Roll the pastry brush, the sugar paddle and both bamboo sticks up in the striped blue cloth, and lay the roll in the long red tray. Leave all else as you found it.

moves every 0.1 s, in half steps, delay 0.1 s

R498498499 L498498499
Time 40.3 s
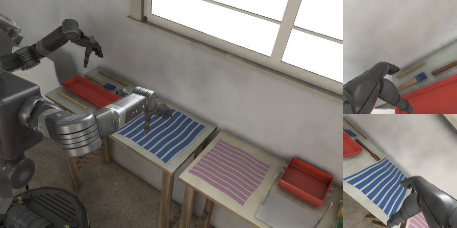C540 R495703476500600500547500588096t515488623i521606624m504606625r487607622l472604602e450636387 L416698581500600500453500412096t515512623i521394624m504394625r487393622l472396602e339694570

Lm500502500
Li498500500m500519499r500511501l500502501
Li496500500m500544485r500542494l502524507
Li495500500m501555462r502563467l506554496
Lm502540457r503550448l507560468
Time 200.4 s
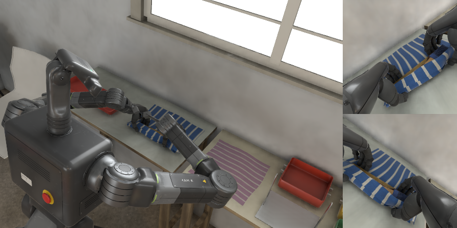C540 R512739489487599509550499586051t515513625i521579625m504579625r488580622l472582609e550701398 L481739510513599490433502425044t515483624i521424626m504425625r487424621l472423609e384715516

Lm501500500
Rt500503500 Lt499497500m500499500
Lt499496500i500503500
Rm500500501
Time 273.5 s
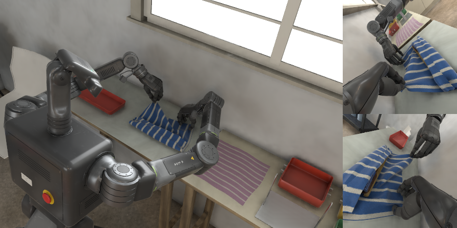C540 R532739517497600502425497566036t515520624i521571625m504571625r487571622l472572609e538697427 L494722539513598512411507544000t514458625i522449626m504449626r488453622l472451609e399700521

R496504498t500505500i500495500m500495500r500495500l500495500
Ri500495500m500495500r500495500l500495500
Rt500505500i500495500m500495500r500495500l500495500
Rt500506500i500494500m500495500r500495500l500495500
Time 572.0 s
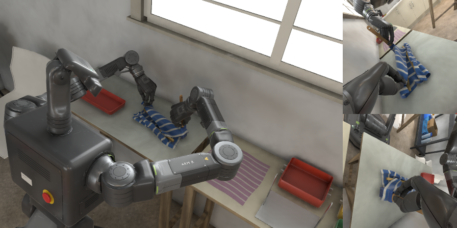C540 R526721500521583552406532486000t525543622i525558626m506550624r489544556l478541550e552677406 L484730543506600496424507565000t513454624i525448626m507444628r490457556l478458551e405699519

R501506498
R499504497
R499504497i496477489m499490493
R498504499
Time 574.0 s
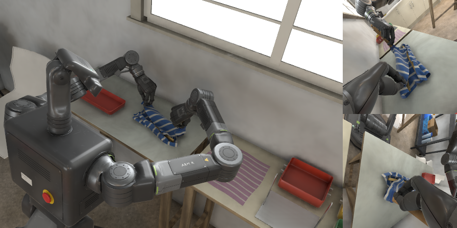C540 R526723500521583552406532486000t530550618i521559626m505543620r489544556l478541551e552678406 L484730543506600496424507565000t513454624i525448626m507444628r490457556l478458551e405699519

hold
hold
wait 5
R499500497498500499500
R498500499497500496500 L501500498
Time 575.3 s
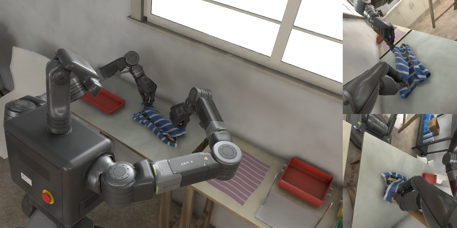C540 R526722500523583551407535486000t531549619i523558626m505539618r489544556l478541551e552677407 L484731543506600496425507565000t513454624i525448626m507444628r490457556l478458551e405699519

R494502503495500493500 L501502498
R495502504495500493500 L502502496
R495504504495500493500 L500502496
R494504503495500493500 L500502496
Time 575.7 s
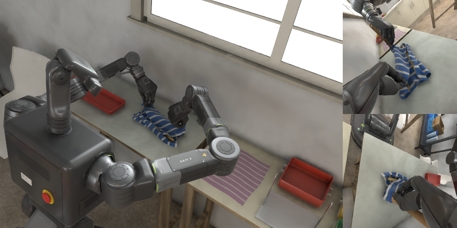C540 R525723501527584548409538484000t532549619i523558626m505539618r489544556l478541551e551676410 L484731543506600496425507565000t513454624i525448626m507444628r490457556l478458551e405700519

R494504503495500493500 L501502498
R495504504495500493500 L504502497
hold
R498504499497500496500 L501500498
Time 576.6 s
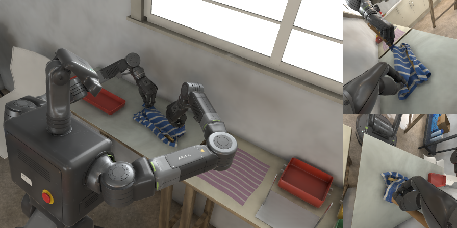C540 R524723502531584545411542483000t532548619i523558626m505539618r489544556l478541551e549674414 L485733543506600496424507565000t513454624i525448626m507444628r490457556l478458551e406700518

R504506497514514503500t486495502i500499498m501516505r500499503l501499503
R505506498516518504500t486479505i500509499m501521506r501497508l501498507
R505506498516518504500t485477505i500511500m501524506r500498505l500499505
R503504499518518505500t489479503i501513501m501518503l500499503
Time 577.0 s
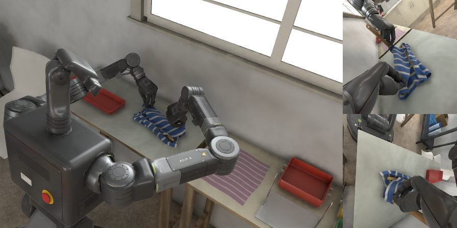C540 R525723502534581548409542494000t523542622i523557624m506553623r490542560l479540554e551676410 L485733543506600496424507565000t513454624i525448626m507444628r490457556l478458551e406700518

R502506496518518505500t495492500i501511501m500508501r500500502l500500502
R499506497518520505500t499500500i501512502m500501500e509506471
R499508497516518504500i502511502r500500502l500500502
R499510497516518504500r500500502
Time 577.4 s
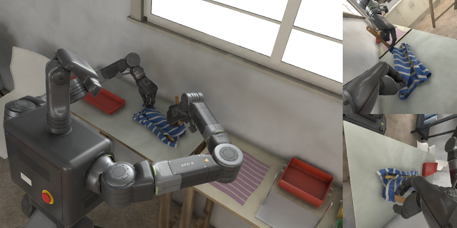C540 R525723502537576553408538510028t514524624i522565624m506569625r490541564l478539558e553677404 L485732542506600496424507565000t513454624i525448626m507444628r490457556l478458551e406700518

R500512496516518504500i502509502
R500512496516520504500i503509502m500497499
R502512496516520504500i503509503m500495499
R502512496516520504500
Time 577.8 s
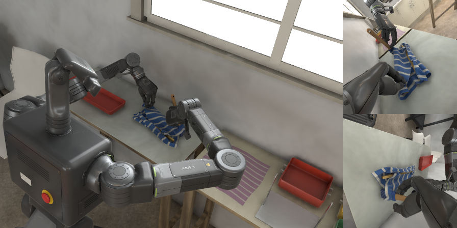C540 R524723502542571556409533526028t515526625i523566624m506571626r490541566l478539559e554679399 L485733542506600496424507565000t513454624i525448626m507444628r490457556l478458551e406700518

R502512496516518504500i503510503m500493498
R504512497516518504500i503511503
R505516498516520504500m500491497
R504518497516520504500i503512502m499490497
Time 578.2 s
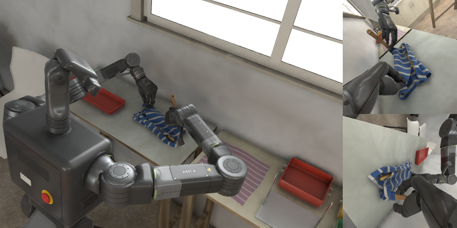C540 R524724502546566559412526540028t515526625i523565625m507572627r490541566l478539559e555681395 L485733542506600496424507565000t513454624i525448626m507444628r490457556l478458551e406700518

R504522497514520503500m499490496
R506524497514520503500i504513502m499489496
R499508497519520503500i499496499m500501500
R496506495519518503500i498491499m500505502
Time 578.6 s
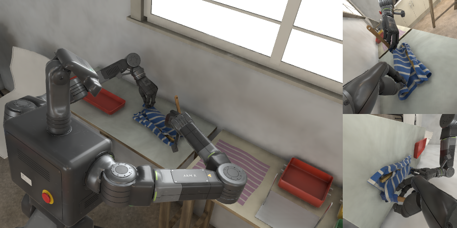C540 R525727502552562559418518554029t515526625i526577627m506562623r490541566l478539559e555687393 L485733543505600496425507565000t513454624i525448626m507444628r490457556l478458551e406700518

R495506497514516503500
R496508498512514502500i499496499
hold
hold
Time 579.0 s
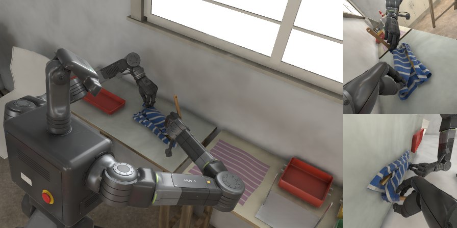C540 R525729501557557559424510564027t515526625i524568626m506567625r490541566l478539559e554694391 L485732542506600496425507565000t513454624i525448626m507444628r490457556l478458551e406700518

hold
R498498499500500500500
hold
Rt500502500i500498500m500499500
R499496502497498496500t501511498i499495499m500496499r500500499
R498494504494494494500t503525492i498488497m500489496r500500497l501501498
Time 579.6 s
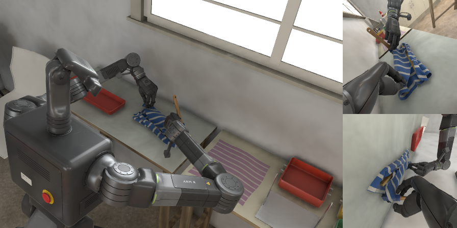C540 R525729501558556559425509565025t515527625i524566625m506567625r490541566l478539559e553696390 L485732543506600496424507565000t513454624i525448626m507444628r490457556l478458551e406700518

R499494506493494492500t504536483i497482493m499482492
R499494506493494492500t504529485i498485494m499485493r500500497l501501497
R498494508493494492500t501518492i499488496m499489496r500500497
R495492509492492494500t500509497i500491497m500493498l500500498
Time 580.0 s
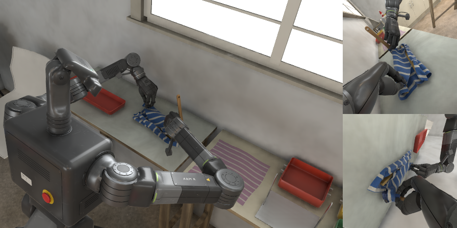C540 R525728502559556558423517562004t517541621i522561624m506561623r490541562l479540556e554693393 L485733543506600496424507565000t513454624i525448626m507444628r490457556l478458551e406700518

R496494507492492494500t499504499i500495499m500496499r500500497l500500498
R499494506493494492500t498501500i500497499m500498499l500500498
R499494506495494493500t498498501i500499500m500499500r500501497l500501498e501480516
R498494504496496495500t498497501i500501500m500501500r500501497l500501498
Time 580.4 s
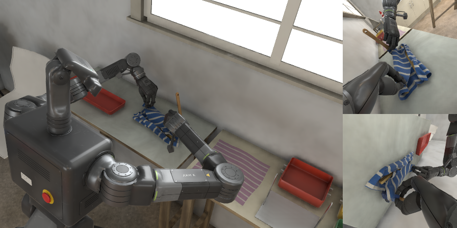C540 R525728504559556558421523557008t516538622i523561624m506561624r490541559l479540554e554690396 L485733543506600496425507565000t513454624i525448626m507444628r490457556l478458551e406700518

Rt499499500i500499500m500499500r500501498
Rt500499500i500500501m500499500r500501500
Rt500498501i500501501m500500501r500500502l500499502
Rr500500503
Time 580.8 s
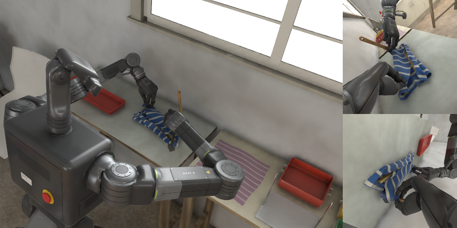C540 R525727505559556558421525555010t515536623i523561625m506561625r490542558l479541552e554688397 L485733543506600496425507565000t513454624i525448626m507444628r490457556l478458551e406700518

Rt500497501m500501500r500499504l500499503
Rt500496501i500502500m500502500r500497504l501497504
Rr500498504l501498503
R498498499t500502500i500498500m500498500r500500504l500500504
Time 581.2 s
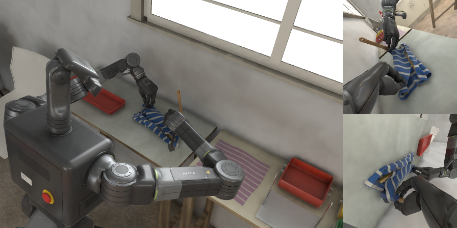C540 R525727505559556558421525555016t515532624i523563625m506563625r490539562l479538557e554688397 L485733543506600496424507565000t513454624i525448626m507444628r490457556l478458551e406700518

Rt500506500i500496500m500495500
Ri500496500
Rt500505500i500495500m500495500
Rt501500500i500495500m501500500
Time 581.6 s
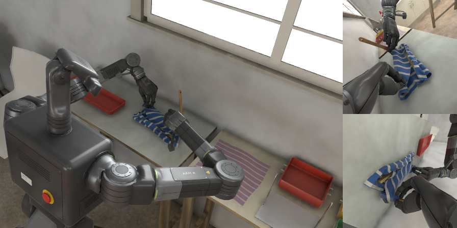C540 R525727505559556558421525556009t515536625i523559625m506560626r490540566l478539560e554688397 L485733543506600496424507565000t513454624i525448626m507444628r490457556l478458551e406700518

Rt501506498i500498499m500497498
Rt503522491i498492496m499490495r500500498l500500498
Rt505536482i497485493m499484492r500500497l501500497
Rt505539478i496481491m499481490
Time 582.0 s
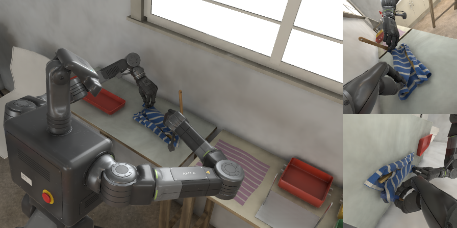C540 R525727505559556558421525555005t515538624i523558625m506558625r490540565l478539559e554688397 L485733543506600496424507565000t513454624i525448626m507444628r490457556l478458551e406700518

Rt505537479i497480491r500500497l501501497
Rr500500497
Rl500500498
Rt506539477i491483492m500480489r500500497l500500498
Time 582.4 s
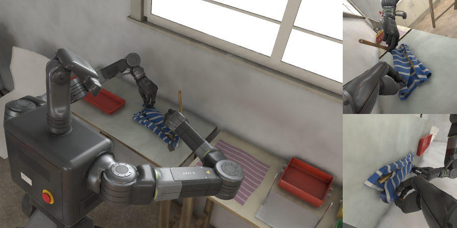C540 R525727505559556558421525555004t515538624i529555624m505558625r490540561l479540555e554688397 L485733543506600496425507565000t513454624i525448626m507444628r490457556l478458551e406700518

hold
Ri493483492r500501497l500501498
Rt507539478i498479490l500501498
hold
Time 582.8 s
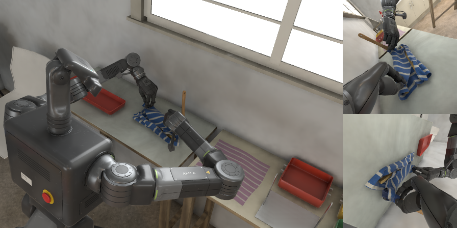C540 R525727505559556558421525555004t515539623i523559626m504557625r491541558l479541553e554688397 L485733543506600496425507565000t513454624i525448626m507444628r490457556l478458551e406700518

Ri494479491r499501499l500501499
Ri490485493m500480489l500501499
hold
R499500497t507542477i492484493r500501499
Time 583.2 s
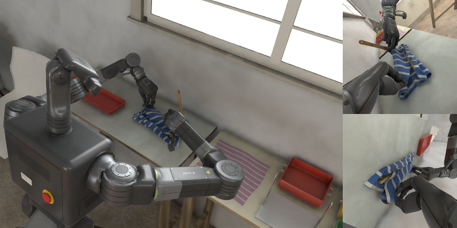C540 R525727505559556558421525555004t513538624i525555625m507557625r490542557l478542551e554688397 L485733543506600496424507565000t513454624i525448626m507444628r490457556l478458551e406700518

R499502497i496480491m497480489
R499504497
hold
R499502497i492483492m497478488r500501500
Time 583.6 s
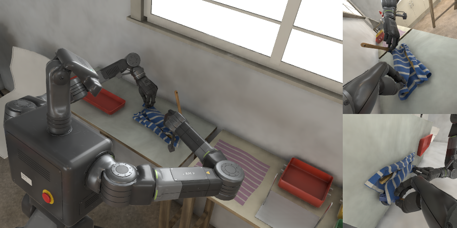C540 R525728505559556558421525555003t512538624i528553624m508558626r490542556l478542551e554688397 L485733543506600496424507565000t513454624i525448626m507444628r490457556l478458551e406700518

R501500498
hold
R500500500
hold
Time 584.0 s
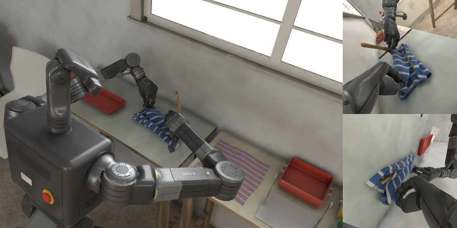C540 R525728504559556558421525556003t511538624i525555625m507558626r490543556l478542551e554688397 L485733543506600496424507565000t513454624i525448626m507444628r490457556l478458551e406700518

R498502499
hold
R499502497
R501502498
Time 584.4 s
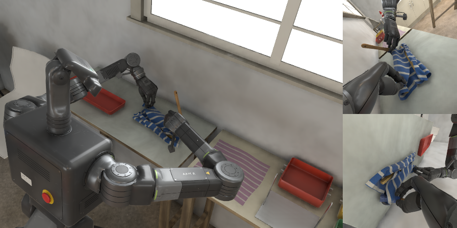C540 R525729505559556558421525555003t511539624i524555625m507559626r490543556l478542551e554689397 L485733543506600496424507565000t513454624i525448626m507444628r490457556l478458551e406700518

R501504498
hold
hold
R501502498
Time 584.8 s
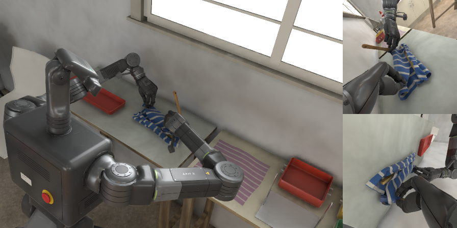C540 R525729505559556559421525555003t510539624i524555625m507559626r490543556l478542551e554689397 L485733543506600496424507565000t513454624i525448626m507444628r490457556l478458551e406700518

R501500498497500501500
R502496496496500503500
R504490497493500505500
R506484497491500509500
R505478498490498510500
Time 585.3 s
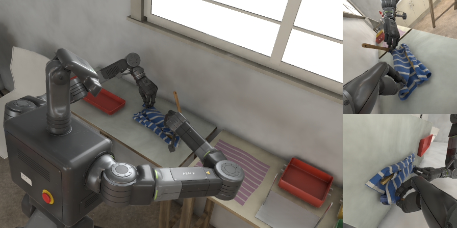C540 R525729504558558557420525555003t511539624i524555625m507559626r490543556l478542551e554687397 L485733543506600496425507565000t513454624i525448626m507444628r490457556l478458551e406700518

R504476497487498511500
R504480497484498514500
R504488497483498516500
R505492498484498517500
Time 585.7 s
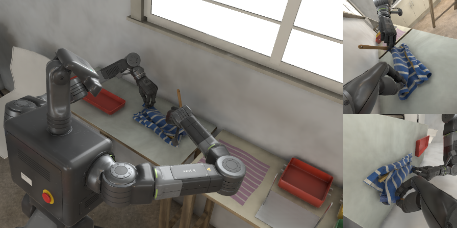C540 R526725504552568552418524552003t511539624i524555625m507559626r490543556l478542551e554683398 L485732542506600496425507565000t513454624i525448626m507444628r490457556l478458551e406700518

R507492499484498517500
R508494498483498516500
R506494497483498516500
R504494497484498514500
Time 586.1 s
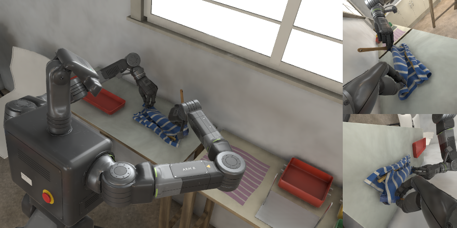C540 R527725503543579544414520548003t511539624i524555625m507559626r490543556l478542551e554680400 L485733543506600496424507565000t513454624i525448626m507444628r490457556l478458551e406700518

R505492498484498514500
R505494498483500516500 L498496499
R505494498484500517500
R505496498484498517500i495481490
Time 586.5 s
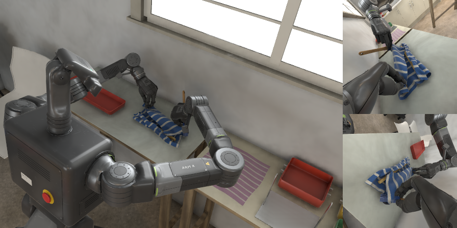C540 R528725503534587535412517545003t511539624i524555625m507559626r490543556l478542551e553680403 L485732543506600496424507565000t513454624i525448626m507444628r490457556l478458551e406700518

R507500499484498514500 L498498499
R505500498484498514500
R504500497483498516500
R504500497483498516500
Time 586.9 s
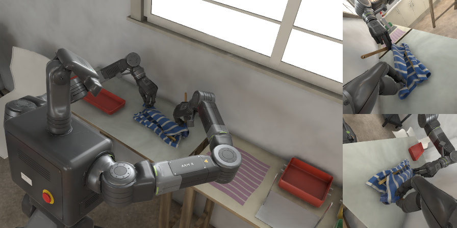C540 R529725503524594525410512542003t511539624i524555625m507559626r490543556l478542551e552680407 L485732543506600496424507565000t513454624i525448626m507444628r490457556l478458551e406700518

R504502500483498516500e489498530
R504502500484498514500
R505502498484498514500
R505500498484498514500 L498496499
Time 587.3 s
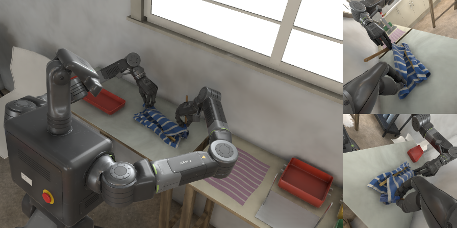C540 R530726502513598514408507540003t511539624i524555625m507559626r490543556l478542551e550680412 L485733543506600496425507565000t513454624i525448626m507444628r490457556l478458551e406700519

R505500498485498515500 L498496499
R503500499487498511500
R501500498489500508500
R501500498492500507500
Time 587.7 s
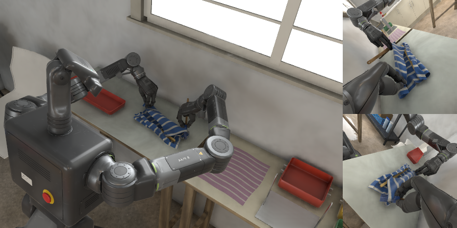C540 R531727502504600504407502538003t511539624i524555625m507559626r490543556l478542551e547681418 L485732543506600496424507565000t513454624i525448626m507444628r490457556l478458551e406700519

L498498499
hold
hold
R499496497498500499500
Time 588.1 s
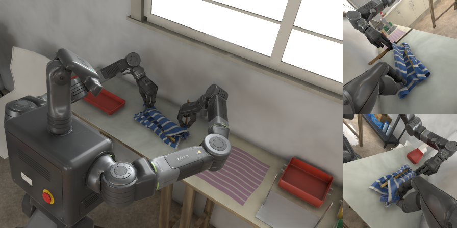C540 R531727502500600500407500538003t511539624i524555625m507559626r490543556l478542551e546682420 L485732543506600496424507565000t513454624i525448626m507444628r490457556l478458551e406700519

hold
hold
hold
R499500497t508535483i496484493m498481490 Lt506468483i493520491m497523487r499499499
Rt507527488i497488495m499484492r500500499 L499498497t505476488i494516493m497519490
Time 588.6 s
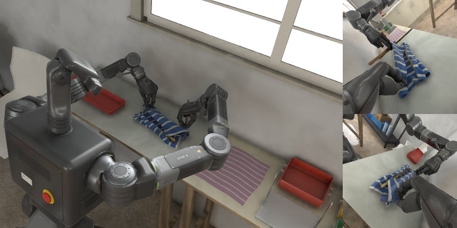C540 R531727502501600499407501538003t511539624i524555625m507559626r490543556l478542551e546681420 L485732543506600496424507565000t513454624i525448626m507444628r490457556l478458551e406700519

R499504497t506521492i498491496m498488494 L501498498t504482492i495513495m498516492
R498506499502500501500t505517494i499492497m496490495 Lt503485494i495510496m497515493
R498510499t504515495i499493497m497491496 L501498498t502487496i495508497m497513494
R498510499t503513496i498493498m498492497 L500500496500502500500t504489496i497508497m499512494
